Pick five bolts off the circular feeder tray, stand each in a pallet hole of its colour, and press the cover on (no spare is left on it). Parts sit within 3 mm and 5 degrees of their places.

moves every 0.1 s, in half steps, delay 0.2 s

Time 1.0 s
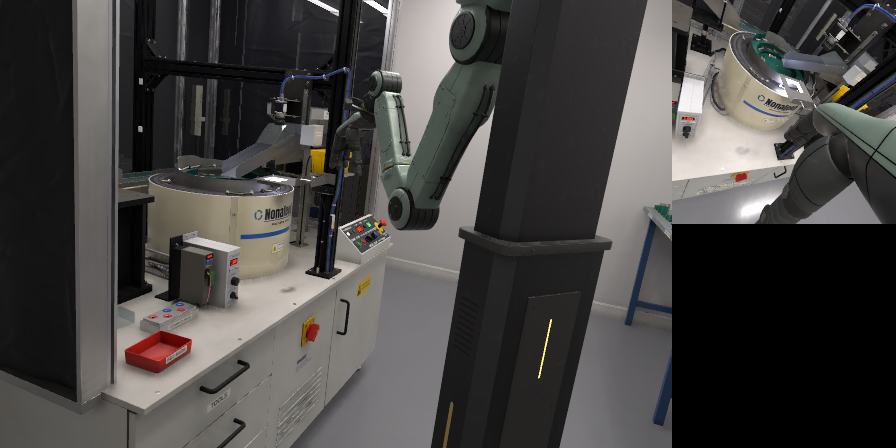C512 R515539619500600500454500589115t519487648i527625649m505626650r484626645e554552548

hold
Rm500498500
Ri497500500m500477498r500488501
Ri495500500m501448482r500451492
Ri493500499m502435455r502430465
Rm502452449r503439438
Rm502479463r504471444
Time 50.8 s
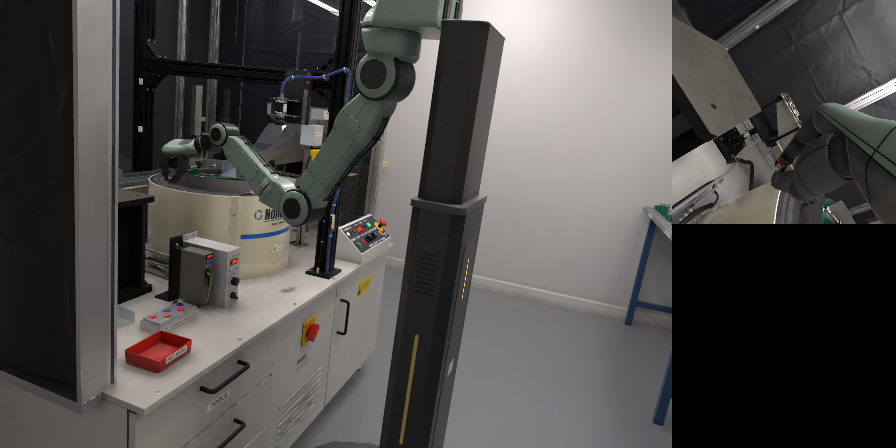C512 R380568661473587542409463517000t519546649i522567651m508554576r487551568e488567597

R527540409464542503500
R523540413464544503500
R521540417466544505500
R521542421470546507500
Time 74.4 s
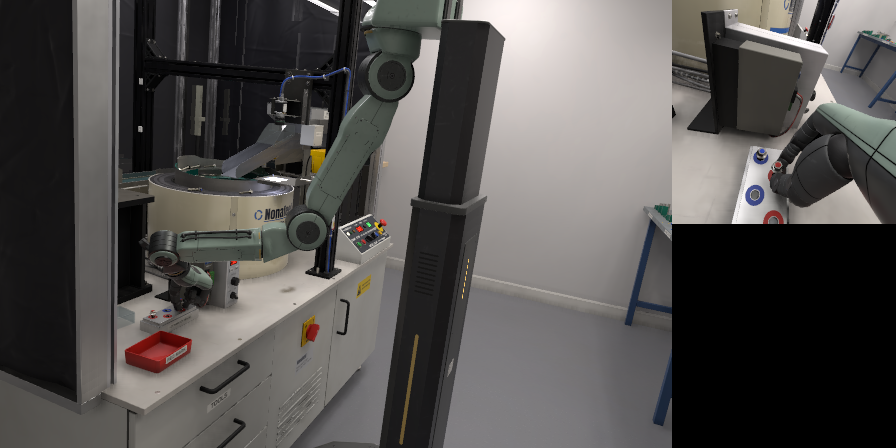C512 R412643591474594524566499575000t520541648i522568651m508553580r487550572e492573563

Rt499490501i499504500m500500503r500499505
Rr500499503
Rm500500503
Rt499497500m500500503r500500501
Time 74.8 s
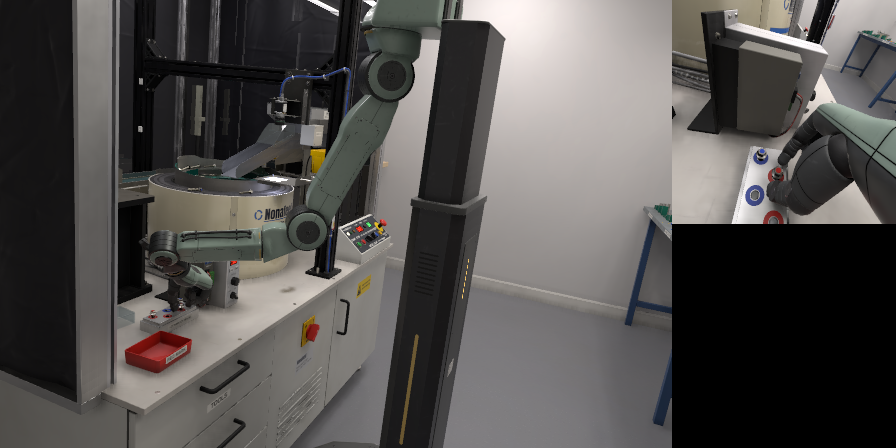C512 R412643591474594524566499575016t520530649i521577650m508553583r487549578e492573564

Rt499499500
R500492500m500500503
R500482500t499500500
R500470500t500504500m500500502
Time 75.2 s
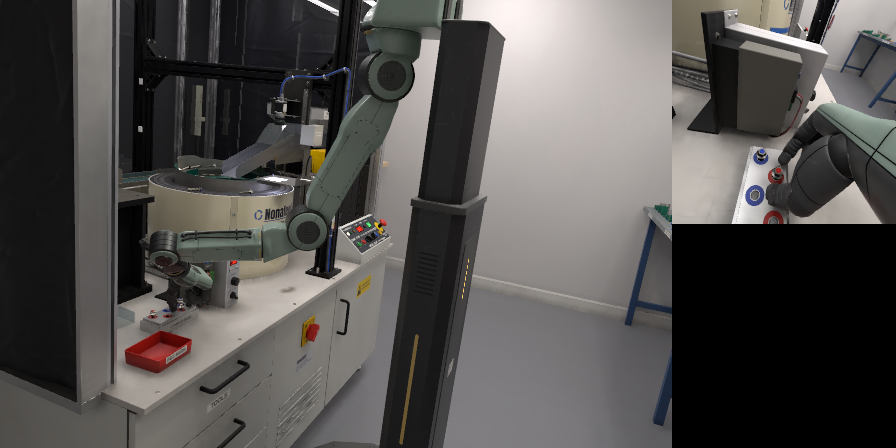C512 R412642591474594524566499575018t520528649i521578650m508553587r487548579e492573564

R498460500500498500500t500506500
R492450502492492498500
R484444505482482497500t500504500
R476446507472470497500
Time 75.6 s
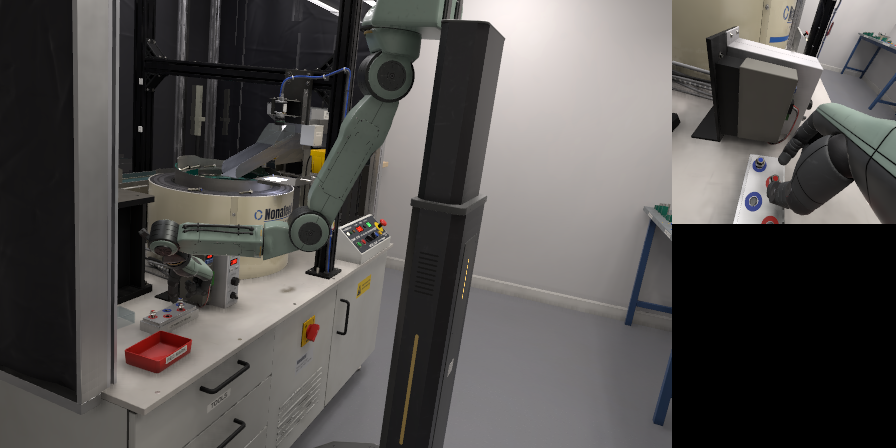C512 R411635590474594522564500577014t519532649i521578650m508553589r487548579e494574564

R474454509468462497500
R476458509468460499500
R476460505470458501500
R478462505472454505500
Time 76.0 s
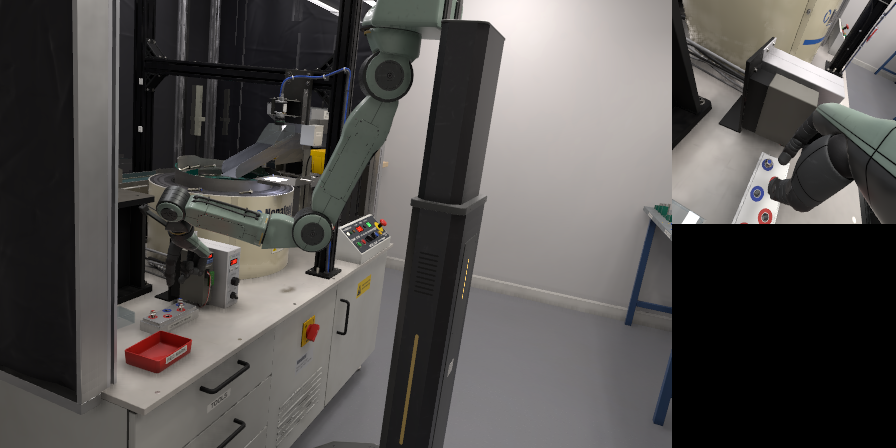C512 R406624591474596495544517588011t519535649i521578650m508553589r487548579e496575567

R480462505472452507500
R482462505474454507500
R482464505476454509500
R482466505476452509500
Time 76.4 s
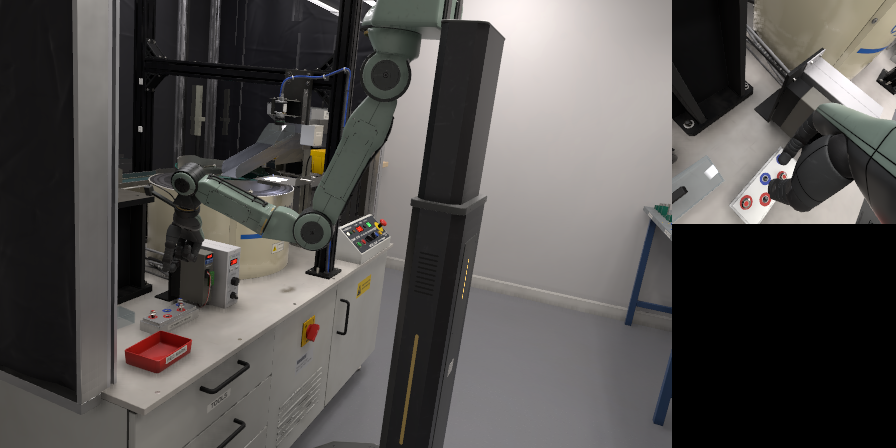C512 R402615590478591465511538592011t519535649i521578650m508553589r487548579e498575572

R484468507476454509500
R486470509474454511500
R486472509474454511500
R488472512474454513500
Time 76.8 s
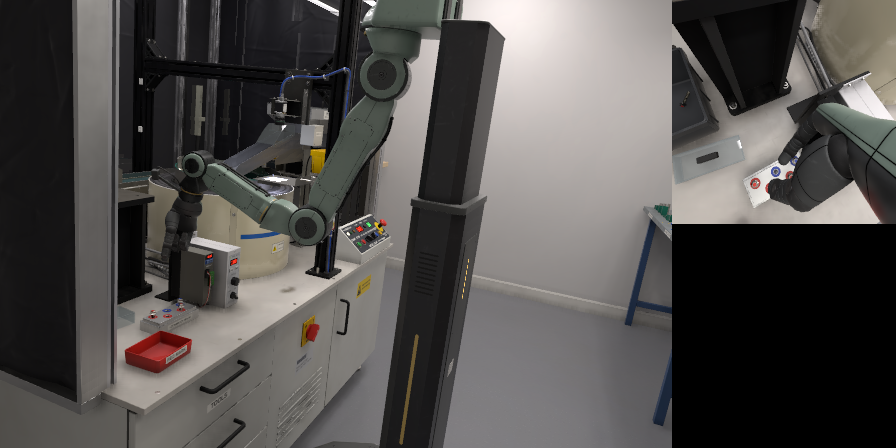C512 R398607590489581443476553581011t519535649i521578650m508553589r487548579e495574578

R489472516475454515500
R493476522477456515500
R495476526477456515500
R495476530477456517500
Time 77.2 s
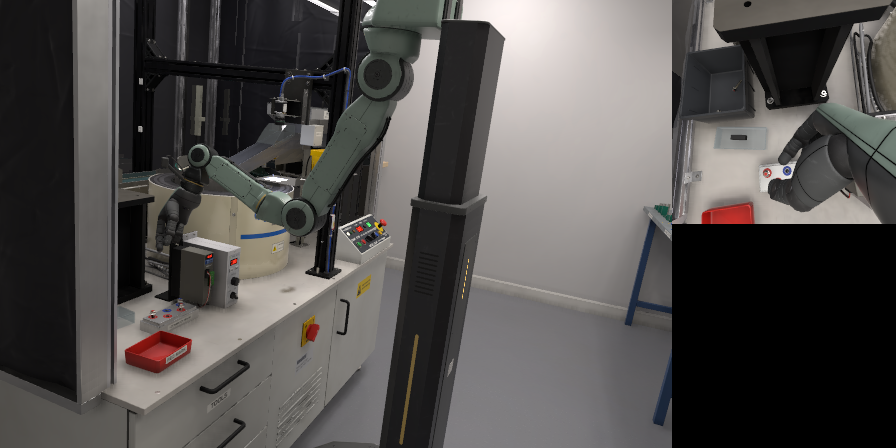C512 R396600593505568427444562555011t519535649i521578650m508553589r487548579e490571586

R497478534477456521500
R499480538479456523500
R502482542481458525500
R504484544481460527500
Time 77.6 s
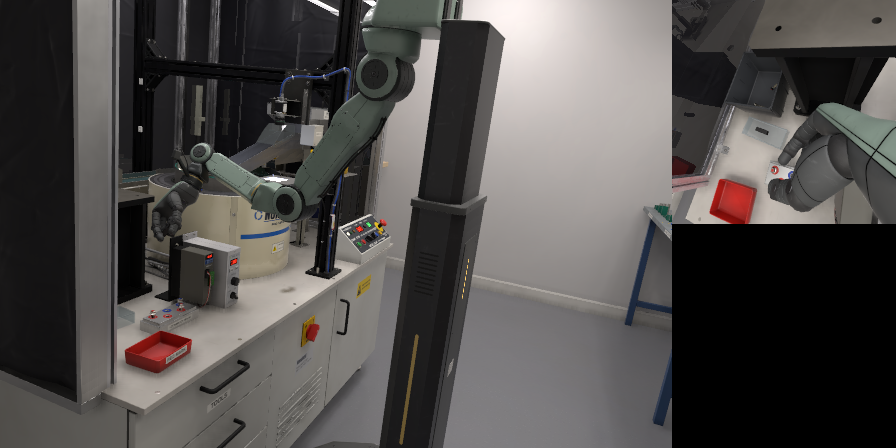C512 R396594599523557421422559520011t519535649i521578650m508553589r487548579e483564597

R506484546483460531500
R508484546485462533500
R510484546485464537500
R512484544487468540500
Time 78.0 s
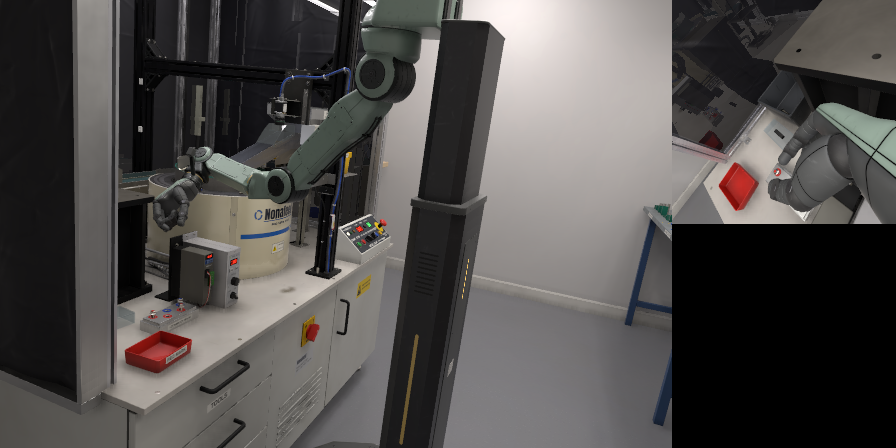C512 R398590610536553423410540485011t519535649i521578650m508553589r487548579e476555609

R512484544490470542500
R514486546494472544500
R512486546498476548500
R510486548502482550500
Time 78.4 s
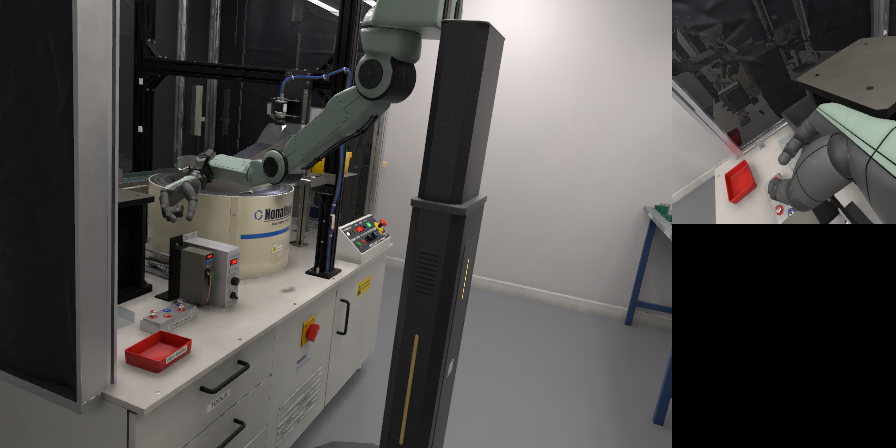C512 R401587620538557427409509459011t519535649i521578650m508553589r487548579e471544620

R510486550506486550500
R508486552514490550500
R504486554520494547500
R504484554524496547500
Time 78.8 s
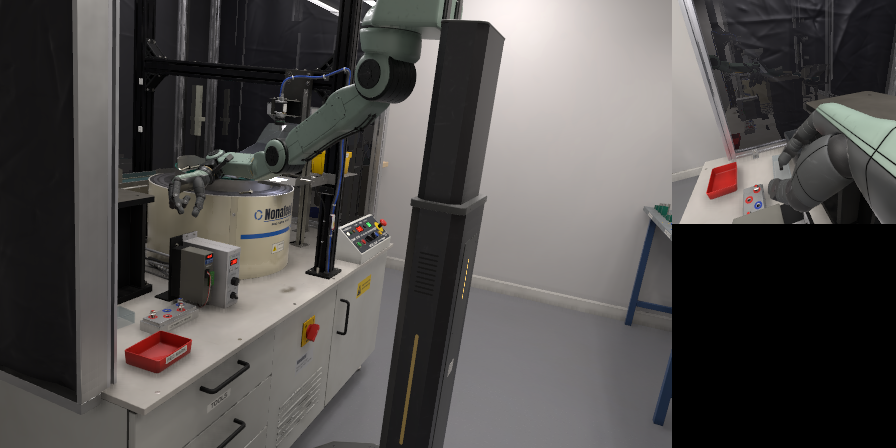C512 R402584631522572434418476447011t519535649i521578650m508553589r487548579e471537628

R504482554526498545500
R506480550530502543500
R506478546532504543500
R508474542534504541500
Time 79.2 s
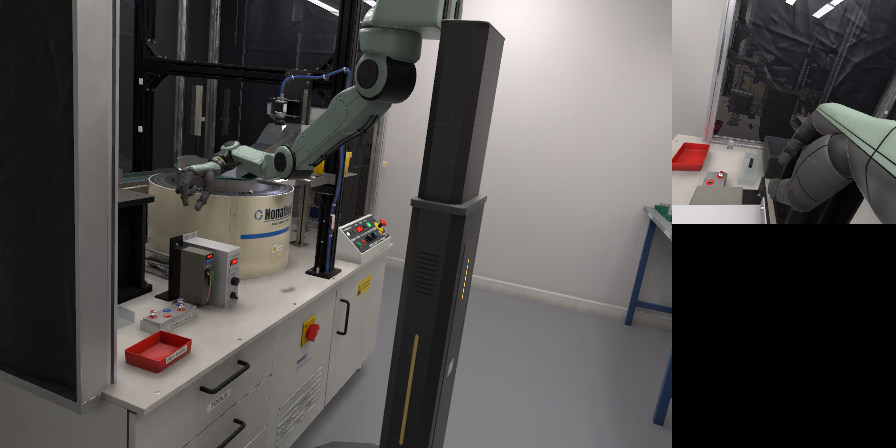C512 R402581644494586450432460439011t519535649i521578650m508553589r487548579e478541630

R507470538533504539500
R507470536533502539500
R505472536535502539500
R501474536537500539500
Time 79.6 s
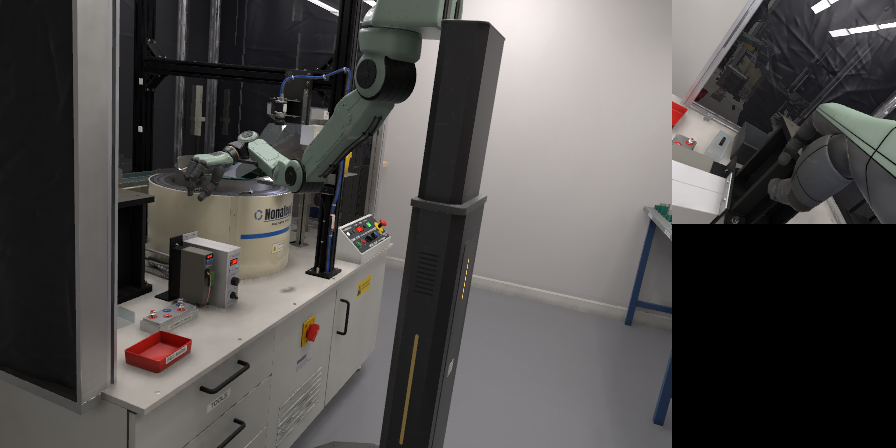C512 R402575654464590474443457430011t519535649i521578650m508553589r487548579e486550627

R497476536537500539500
R494478542537500537500
R490482544539498535500
R484488549541498535500
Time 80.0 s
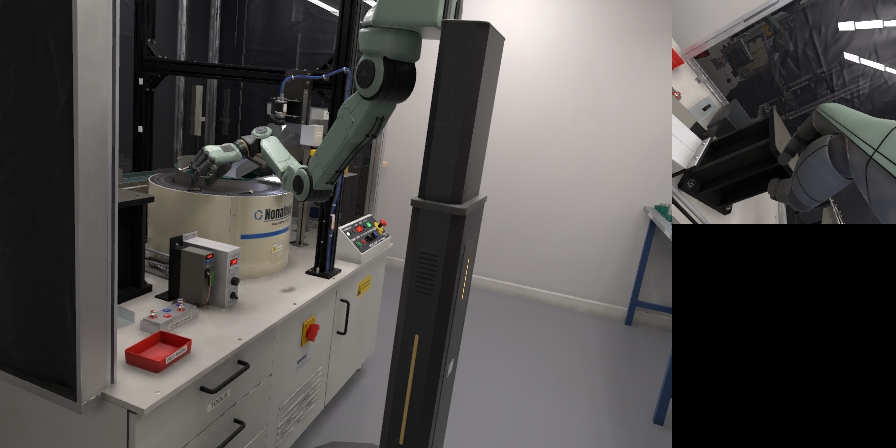C512 R401569664439579500455464418011t519535649i521578650m508553589r487548579e493556624

R484496553541498533500
R484506553541498529500
R484516547537500525500
R487526534525500517500
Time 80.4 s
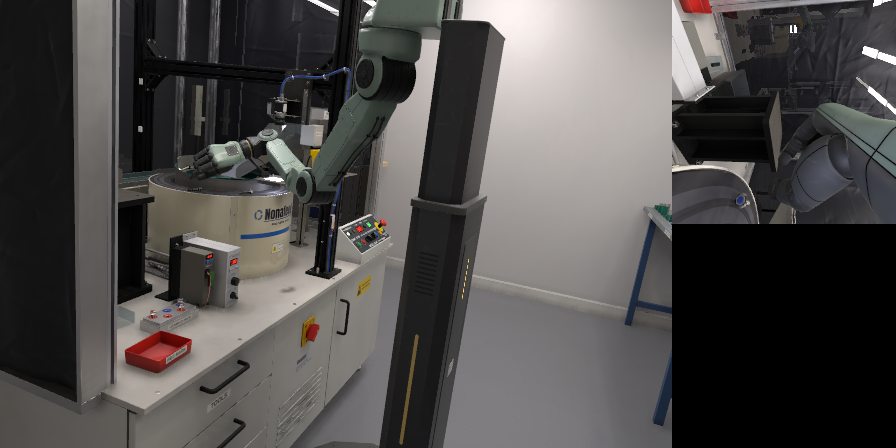C512 R397566676421558520464482409011t519535649i521578650m508553589r487548579e495557625

R493530520514500509500
R496520508508502504500
hold
hold
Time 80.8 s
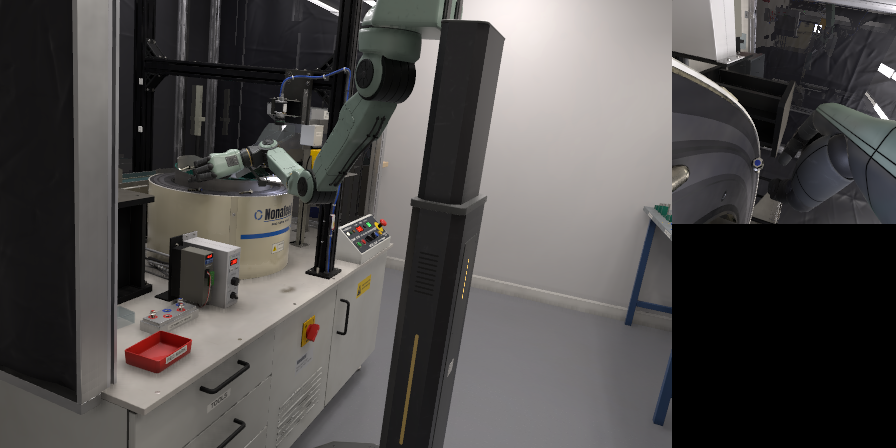C512 R394571683415544528465493406011t519535649i521578650m508553589r487548579e496557625

hold
R504518502500498500500
R506534502500496500500
R504532500
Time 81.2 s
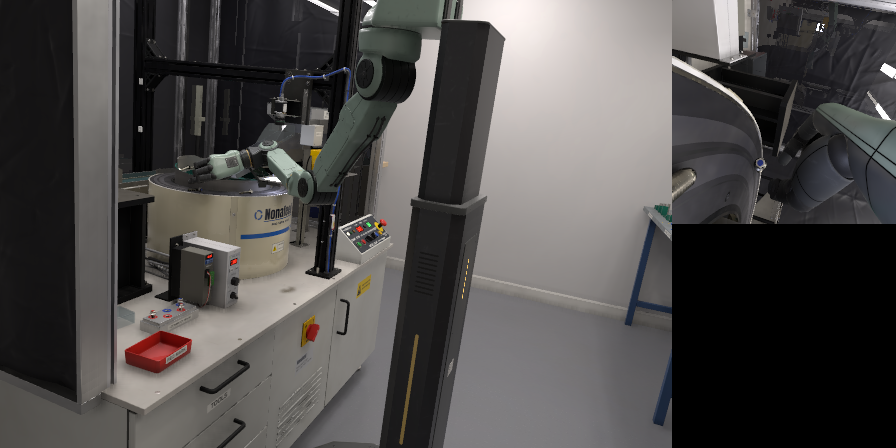C512 R394571683415544529465494407011t519535649i521578650m508553589r487548579e496557625

R502522500
R500510500
hold
hold
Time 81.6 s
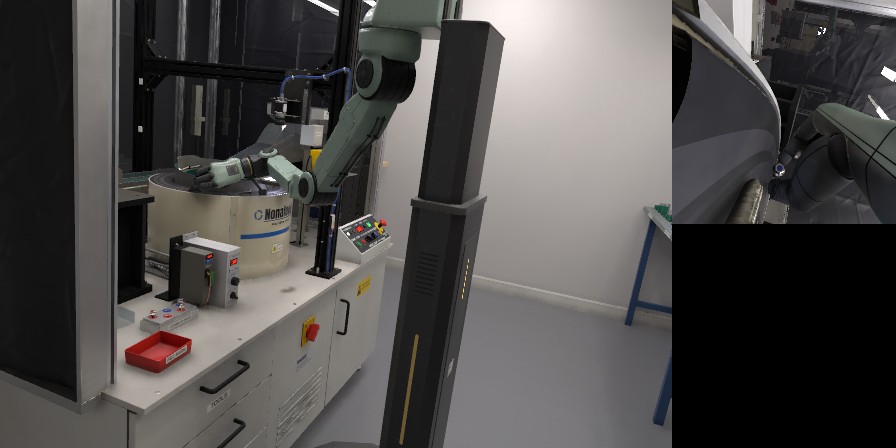C512 R395578684414544528466494406011t519535648i521578650m508553589r487548579e497557625

R500502500t500502500i500497500
Rt500504500i500495500
R500502500t501504500
Rt501504500i501495500
Rt501504500i500495500
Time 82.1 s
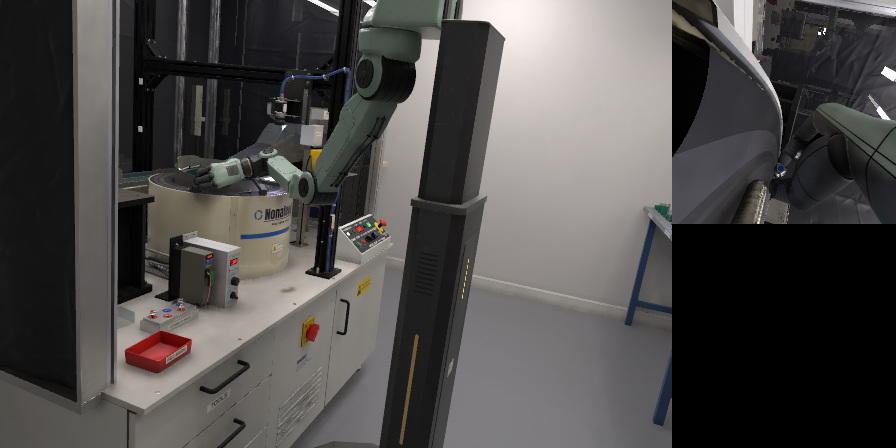C512 R395578684415544528466494406008t518537649i521574650m508553589r487548579e497557625

Rt501504500i501495500
Rt501505500i501495500
Rt501505500i501494500
Rt501505500i501494500
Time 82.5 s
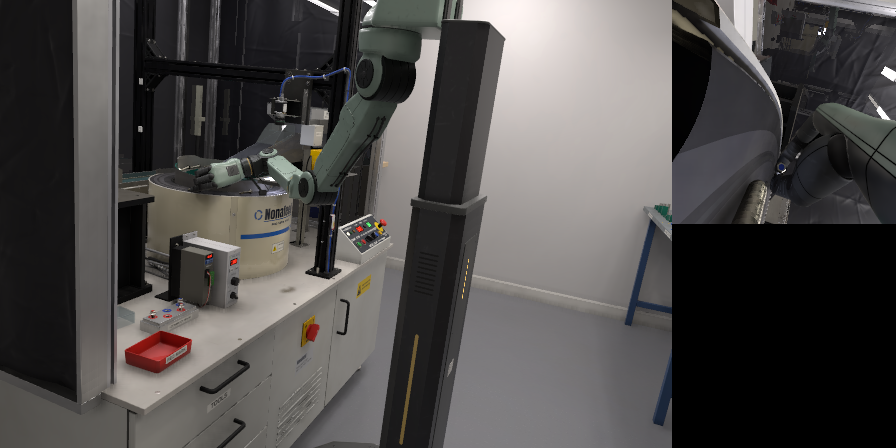C512 R395578684415544528466494406001t519541649i521570651m508553589r487548579e497557625

Rt501505500i501493499
R500498500t501503499i501494498
R500494500t501507497i501491496m500500497r500500498
R498484500t501509496i501490496m500499496r500500496
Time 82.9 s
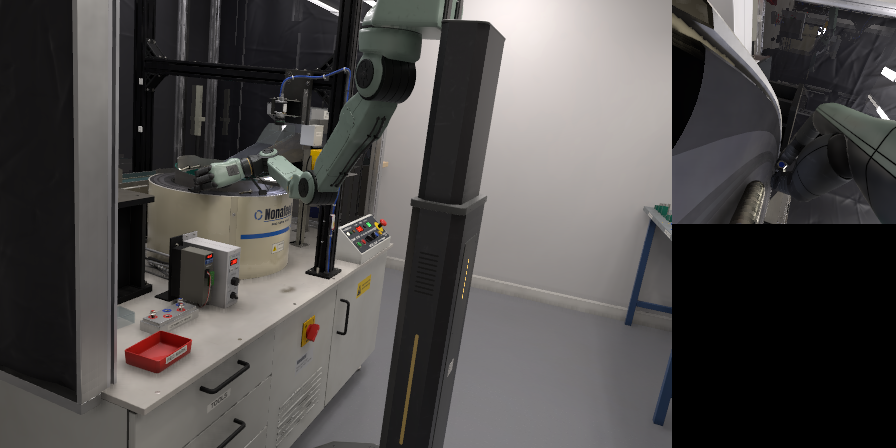C512 R395578684414544528466494406000t519544649i522567651m508553589r487548579e497557625

R500472500t501506498i501495498
R500458500t501505499i501496499m500500496r500500496
R500452500m500500496r500500497
R500466500r500501497
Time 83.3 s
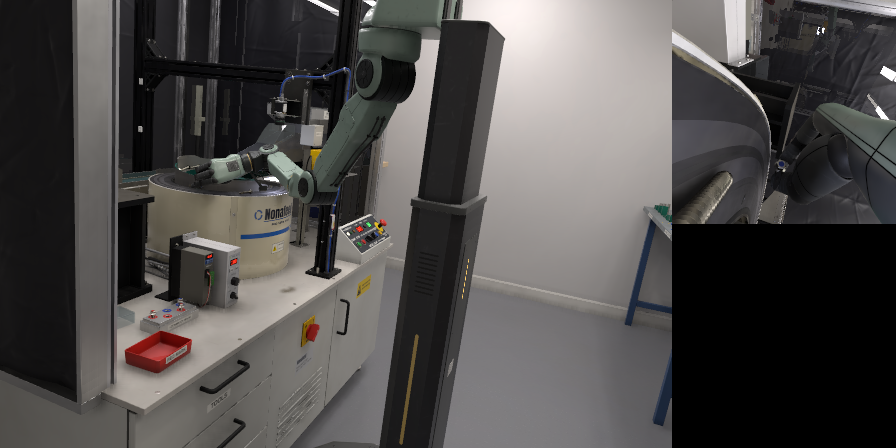C512 R395573684415544528466494406000t519544648i522566650m508552586r487549576e497557625

Rt500504499m500501497
hold
hold
R496488490496508500500
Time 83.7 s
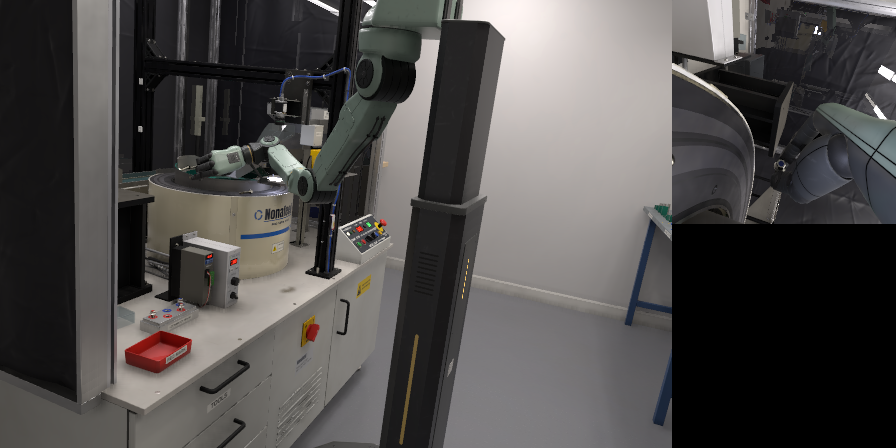C512 R395567684415544528466494406000t519544649i522567651m508553581r487549572e496556626

R493478480490516500500
R493490460482528501500
R492508444476540503500
R498518436472544505500t501505498i501494498r500501499
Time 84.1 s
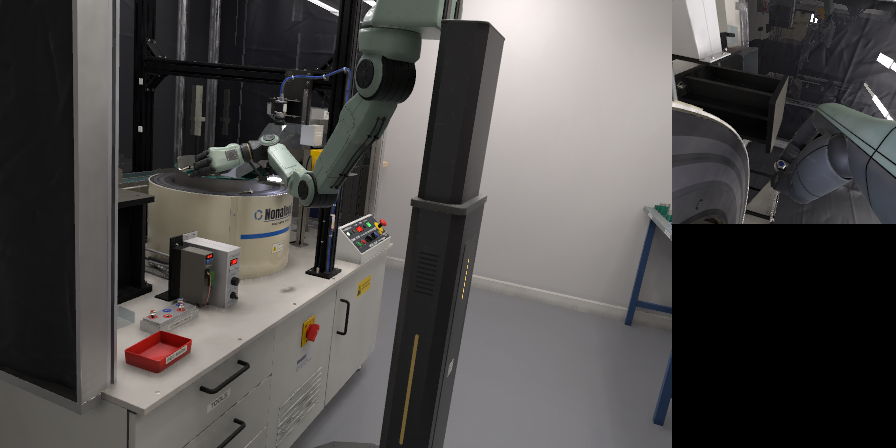C512 R394565681417546533458489410000t519544649i522567651m508553580r487549572e497559623

R506516432468544505500t501506498i501493498m500500499r500501498
R509516430466542505500t501508498i501492497m500500498r500501497
R512518432466540505500t501509498i501491497m500500497r500501497
R514518435464536503500t501510497i501490496m500501497
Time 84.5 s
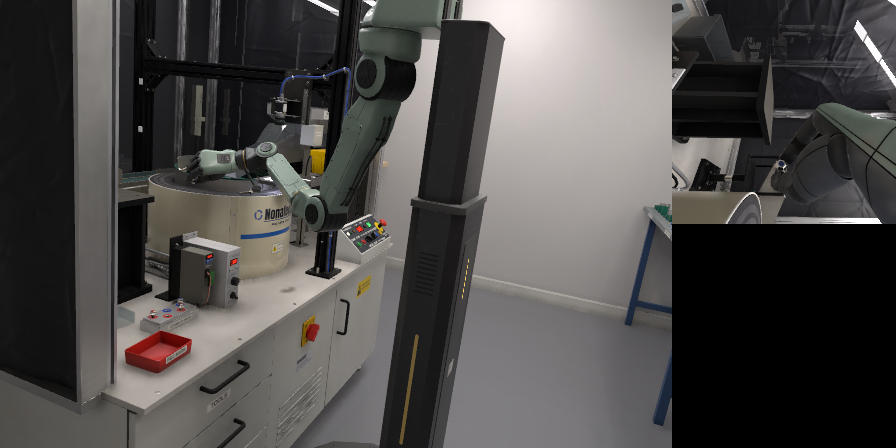C512 R395569667430554547432469434000t519544648i522566651m508553580r487550571e504571603

R512518440466534501500r500501498
R510520444466532499500
R510522448466530499500m500500499
R510524450466530501500
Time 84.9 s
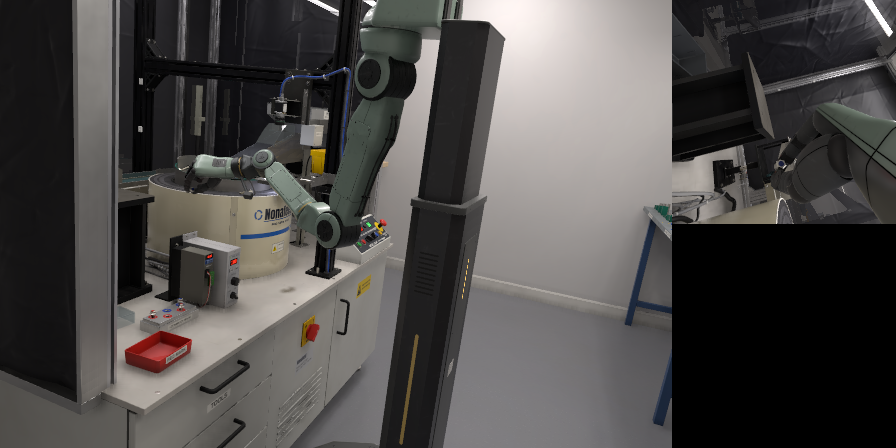C512 R398573653443566549418455466000t519545648i522566650m508554577r487552568e513578587

R512526448468530501500
R514524447468528503500
R514524449468528505500
R514526449470528505500
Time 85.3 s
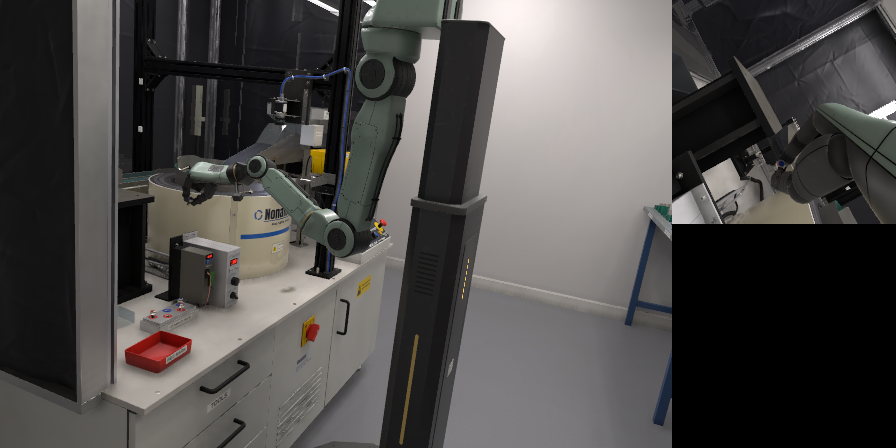C512 R401579641454578542414450498000t519545648i522566650m508554576r487552567e520580578

R514528447470528505500
R512528448468528505500
R510528448468528505500
R508532448470528505500
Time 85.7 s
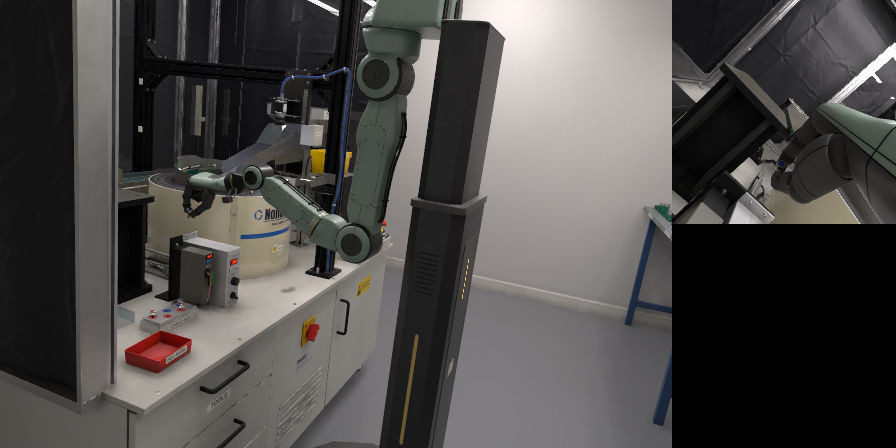C512 R405586629458585532419449529000t519545648i522566650m508554576r487552567e527580571

R506532448470528505500
R502534450470530503500
R498538450470534501500
R496540448470536501500
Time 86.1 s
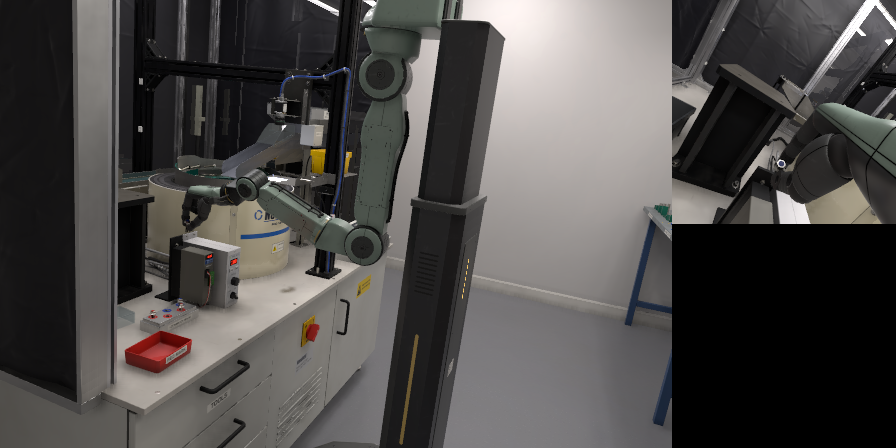C512 R406593617460589521431456557000t519545648i522566650m508554576r487552567e532581569

R494540448470538503500
R492544448470542503500
R490546450470546501500
R490546450470546501500
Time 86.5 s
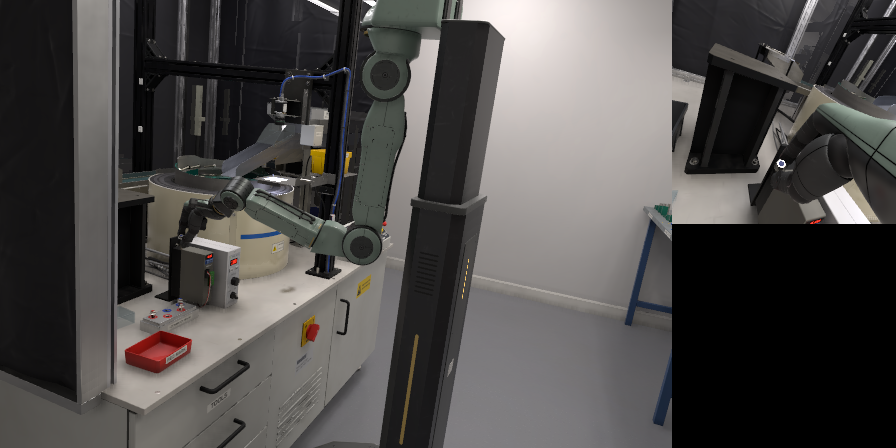C512 R406602605463592511452471583000t519545648i522566650m508554576r487552567e529581570

R490550452472546501500
R490556454472548501500
R492564458476544501500
R495572466482536499500
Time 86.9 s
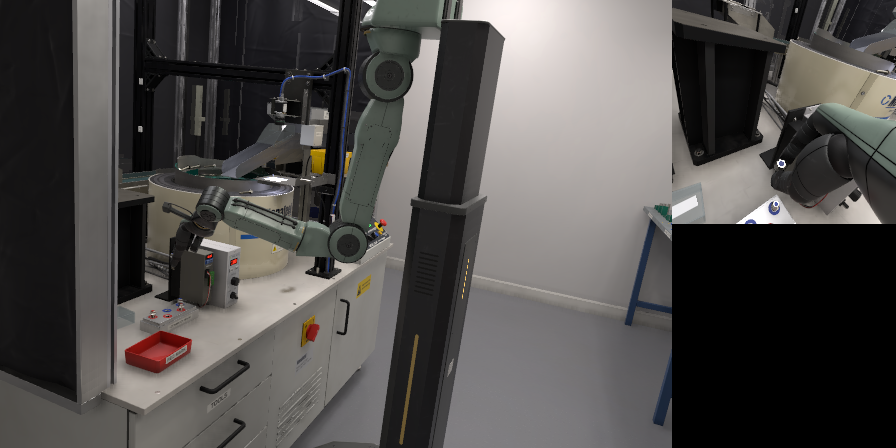C512 R404613594463593504487490599000t519545648i522566650m508554576r487552567e519580569

R497564478488524498500
R502550490494510498500
R502530498
Ri502491497
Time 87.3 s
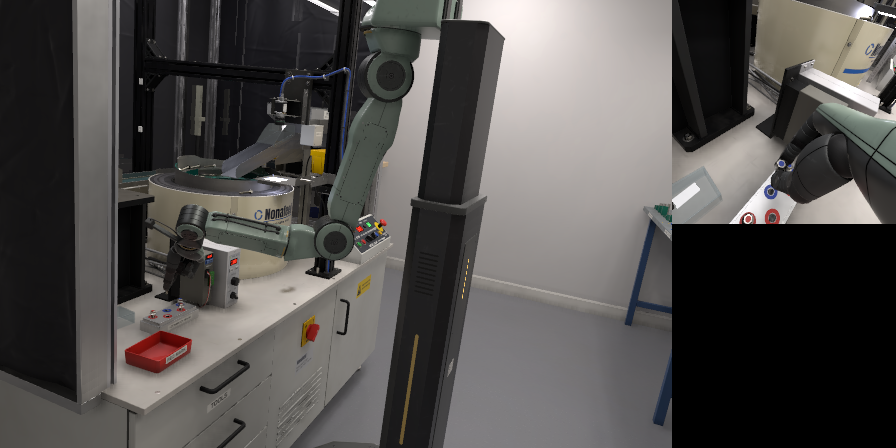C512 R403628587464593502511502599000t519545648i522566650m508554576r487552567e510578567

R500500500498500500500t500508498i501492498
Rt500505499i501495499
R500500500t500504499i500495499m500499502r500499502
R500516502502494498500m500499503r500499503
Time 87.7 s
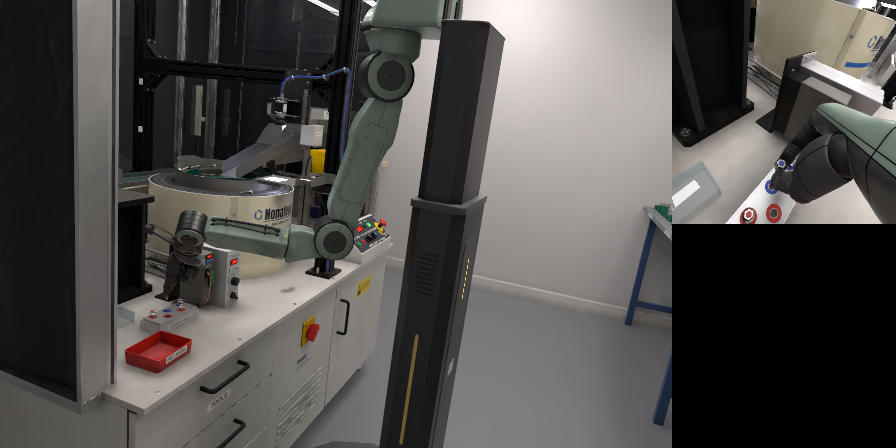C512 R403631587464593501511503599000t519545648i522566651m508554576r487552567e509578567

R502536504506486498500m500499504r500499503
R502538504504488500500t501505498i501494498
R500528502t501507498i501493498m500500501
R500518500t501508497i501492497m500500498r500500499
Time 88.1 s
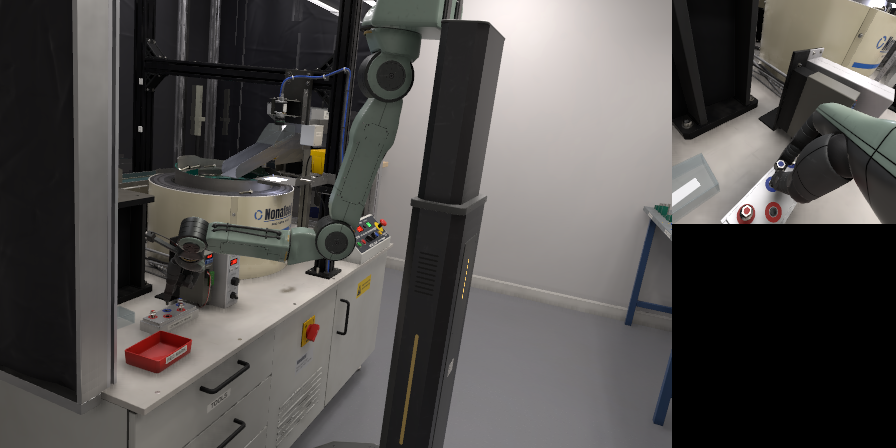C512 R403636588465594501505500600000t519544649i522566651m508553579r487551570e510579567

R500514500t501506498i501495498
R500508500t501505499i501496499m500500499
R500502500m500500501r500500501
Rm500500502
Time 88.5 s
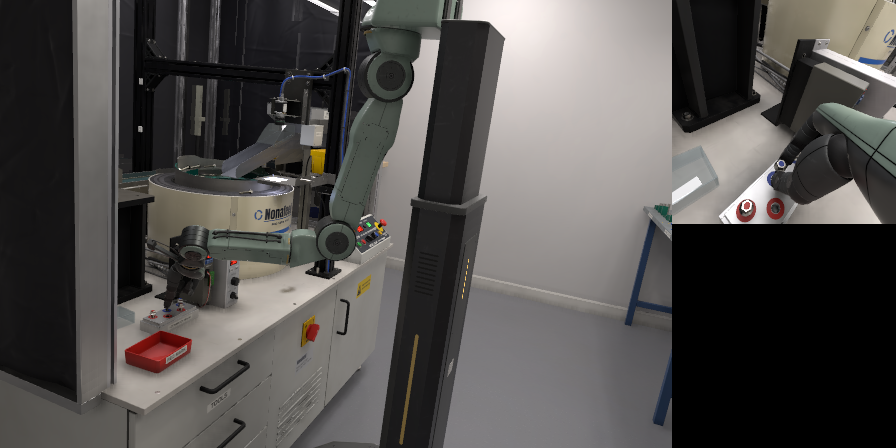C512 R403640588465594501504500600000t519544648i522566650m508553578r487551570e511579567

hold
hold
R500504500
R500508500
R500510500
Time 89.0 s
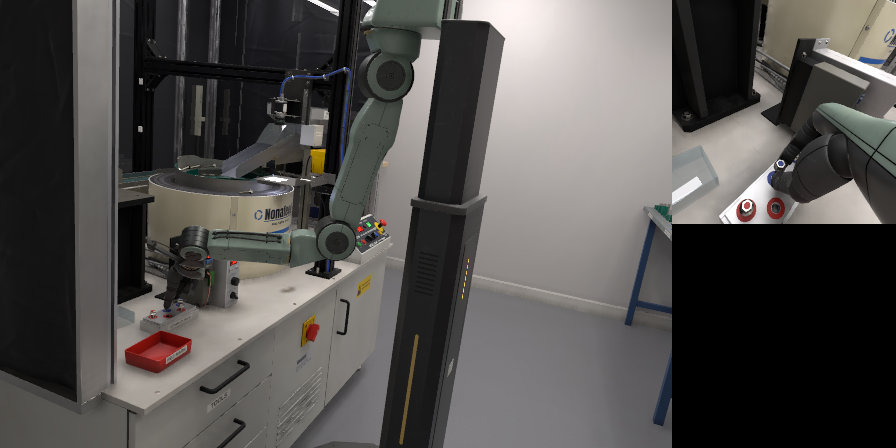C512 R403640588465594501504500600000t519544649i522567651m508553580r487551571e511579567

R500510500
R500506500
hold
hold
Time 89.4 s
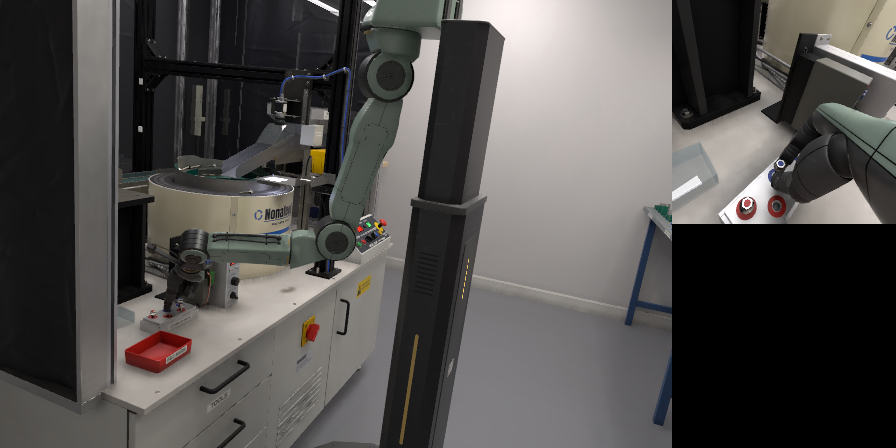C512 R403642588465594501504500600000t519544649i522567651m508553580r487551571e511579567

R500502500t501503499i500497499
Rt500501500i500499500
Rt500499500i500501500
hold
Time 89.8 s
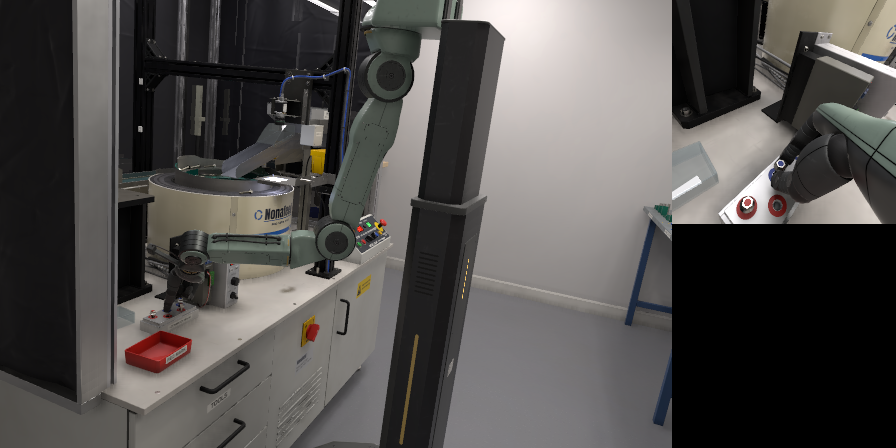C512 R403643588465594501504500600000t519544649i522567651m508553580r487551571e510579567

Rt500498500i500501500
Ri500501500
Rt500495500i500504500
Rt500491500i499508499m500500504r500499503
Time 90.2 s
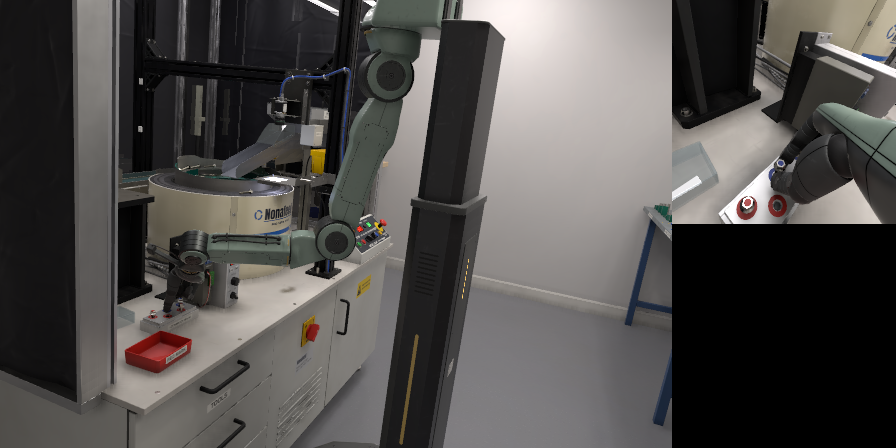C512 R403643588465594501504500600000t519543649i522568651m508553580r487551571e510579567

Rt501488500i499509499m500499506r500498506
Rt501489500i499506499m500500506r500499506
Rt500492500m500499504r500499505
Rt500499500m499500503r500500503
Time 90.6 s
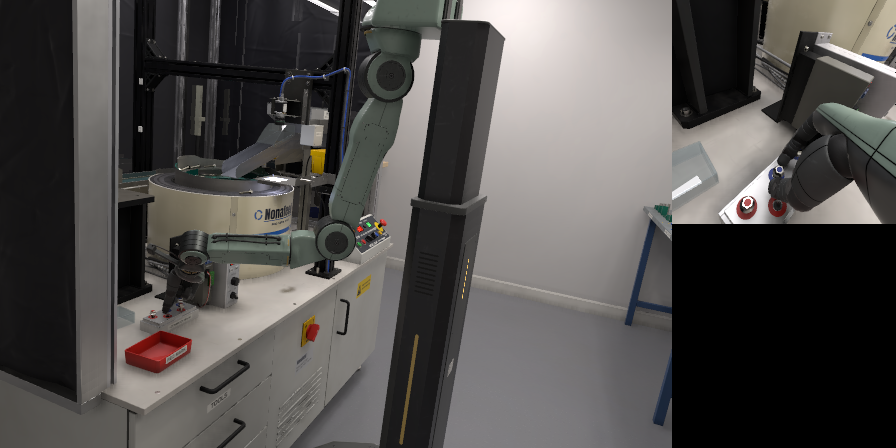C512 R403643588465594501504500600012t519534649i521576650m508552585r487549575e510579567

Rt500503500
R500494500t500504500m500500502r500500501
R500486500t500504500
R500474500
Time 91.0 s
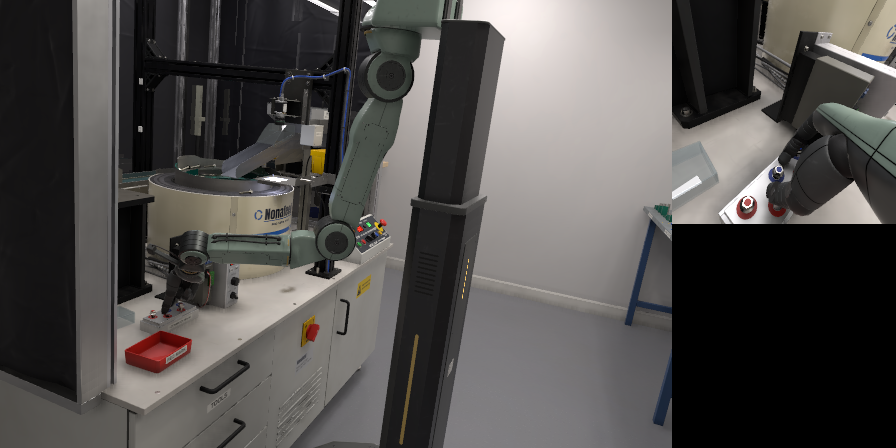C512 R403643588465594501504500600015t520531649i521578650m508552588r487549579e510579567

R500464500t500502500
R498450504498502500500
R494434510494506500500
R489418522484510501500
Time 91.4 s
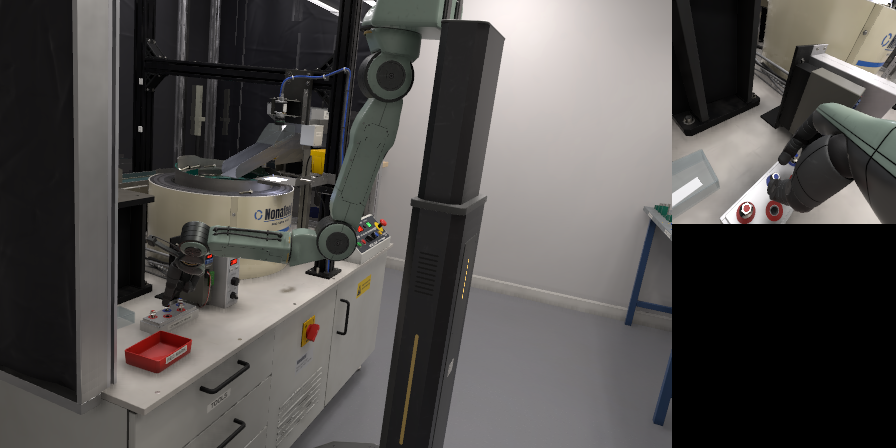C512 R403636588465594501504501600012t520534649i521578650m508552589r487549579e511579567

R481406537472516501500
R472406545464524501500
R462412549460530499500
R454420556464534495500
